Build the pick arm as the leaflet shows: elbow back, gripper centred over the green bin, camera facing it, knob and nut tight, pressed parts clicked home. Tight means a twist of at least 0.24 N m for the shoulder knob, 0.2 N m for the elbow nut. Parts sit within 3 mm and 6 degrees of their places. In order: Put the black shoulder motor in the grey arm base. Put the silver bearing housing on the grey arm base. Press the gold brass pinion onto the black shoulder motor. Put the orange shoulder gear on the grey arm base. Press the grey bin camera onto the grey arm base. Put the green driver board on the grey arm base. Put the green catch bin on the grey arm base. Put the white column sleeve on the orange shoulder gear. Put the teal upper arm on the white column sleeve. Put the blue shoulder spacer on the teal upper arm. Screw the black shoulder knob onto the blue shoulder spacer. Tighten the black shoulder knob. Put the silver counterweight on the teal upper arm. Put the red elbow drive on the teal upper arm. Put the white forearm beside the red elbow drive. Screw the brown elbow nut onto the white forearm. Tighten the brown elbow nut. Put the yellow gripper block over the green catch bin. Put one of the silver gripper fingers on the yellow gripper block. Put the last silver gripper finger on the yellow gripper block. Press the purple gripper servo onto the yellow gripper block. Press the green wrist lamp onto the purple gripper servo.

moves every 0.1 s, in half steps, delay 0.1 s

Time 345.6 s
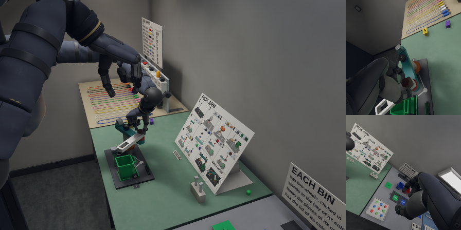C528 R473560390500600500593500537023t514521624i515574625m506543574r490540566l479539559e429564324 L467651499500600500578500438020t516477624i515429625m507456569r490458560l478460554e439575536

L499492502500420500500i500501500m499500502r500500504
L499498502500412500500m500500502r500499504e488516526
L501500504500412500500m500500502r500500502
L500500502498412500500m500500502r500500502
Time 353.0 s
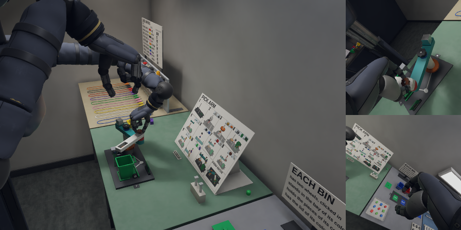C528 R473560390500600500593500537023t514521624i515574625m506543574r490540566l479539559e430564324 L467652499498600500600502502007t516468623i515435625m507455563r490457556l478458551e436580542

Lt499500500i500499500
Lt499501500i499498500
Lt499502500i499496500
Lt499503499i500497499
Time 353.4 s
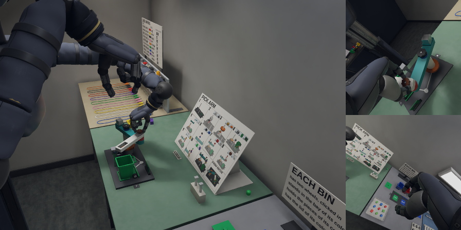C528 R473560390500600500593500537023t514521624i515574625m506543574r490540566l479539559e429564324 L467652498499600500600501502011t517470624i515433626m507455563r490457556l478458551e436580542

Lt499511500i501491500m500500502r500501502l500501501
Lt499514500i500488500m500502507r500502506l501502505
Lt499511501i500492500m500502508r500502504l500501503
Lm500501507r500503504l501502505
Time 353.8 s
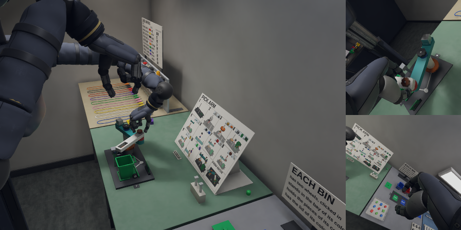C528 R473560390500600500593500537023t514521624i515574625m506543574r490540566l479539559e429564324 L467652498499600500600501502029t515483624i515422626m507457569r490459560l478460554e436580542

Lm500500505r500502504l500500503
hold
Ll500500502
L498484500r500500502
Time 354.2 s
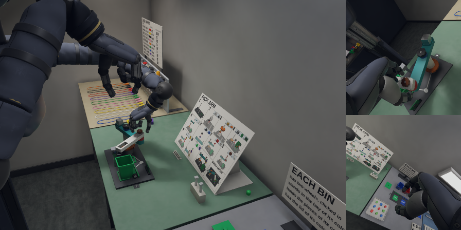C528 R473560390500600500593500537023t514521624i515574625m506543574r490540566l479539559e429564324 L467652498499600500600501502030t515485624i515422625m507457573r490461564l478460557e436580542

L498464500
L500448500r500499501l501500501
L498440500r500499501e498462509
L500440500
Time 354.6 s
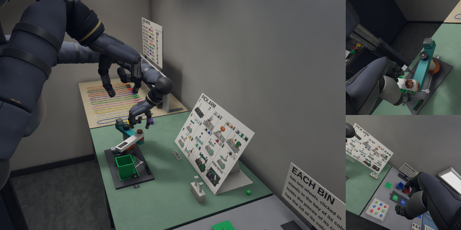C528 R473560390500600500593500537023t514521624i515574625m506543574r490540566l479539559e429564324 L466643498499600500600501502030t515485624i515422625m507457574r490460565l479460559e435575544

L502444501l500501501
L500462502
L500484502
hold
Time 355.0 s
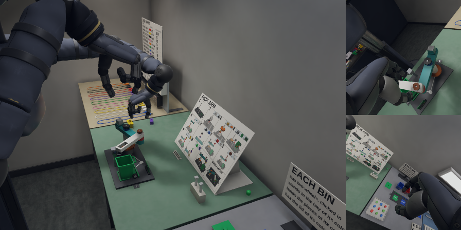C528 R473560390500600500593500537023t514521624i515574625m506543574r490540566l479539559e429564324 L467633499499600500600501502030t515485624i515422625m507457574r490460566l479461560e435571544

hold
hold
hold
L502500508503494497500
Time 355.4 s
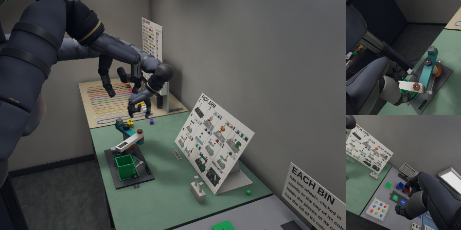C528 R473560390500600500593500537023t514521624i515574625m506543574r490540566l479539559e429563324 L467633499499600500600501502030t515485624i515422625m507457574r490460566l478461560e435571544

L503502520507488494500
L505502530511480493500
L505504540514472490500
L506504552518464488500
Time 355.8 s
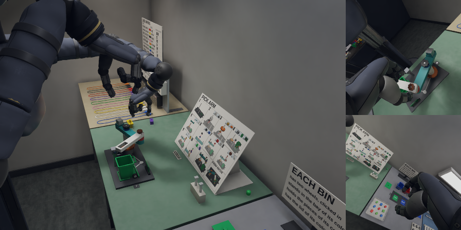C528 R473560390500600500593500537023t514521624i515574625m506543574r490540566l479539559e429563324 L468634505503600508599495516030t515485624i515422625m507457574r490460566l478461560e432570549

L505504563519456485500
L504504571521448485500
L500502578523442482500
L498502585524434482500
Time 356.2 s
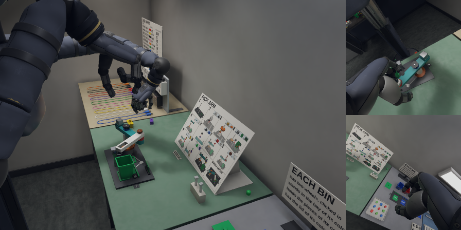C528 R473560390500600500593500537023t514521624i515574625m506543574r490540566l479539559e429563324 L469635521509596526584479550030t515485624i515422625m507457574r490460566l478461560e424568559

L493502590524428480500
L489502591522424480500
L483502592520420479500e429490554
L479502591517416477500e422486551
